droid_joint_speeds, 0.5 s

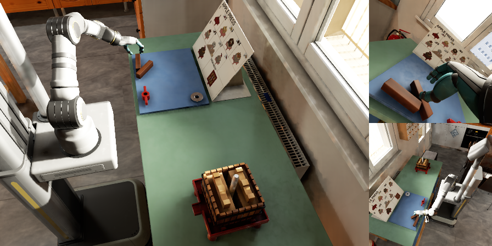R joints -82 44 -8 85 -59 53 124, 315 481 118, 25 11 -96, 97 -10 24, 33, tips 12 16 105, 18 62 106, 3 62 106. Torso joints 535. Base. Camera 289 -677 987, 14 61 -78, 98 -22 1

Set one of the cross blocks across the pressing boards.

[-0.02, 0.10, -0.03, 0.01, -0.06, -0.08, 0.12, 0.59, 0.000, 0.000, 0.000, 0.000, 0.000, 0.000, 0.000, 0.000, 0.000, 0.000, 0.000, 0.000, 0.000]
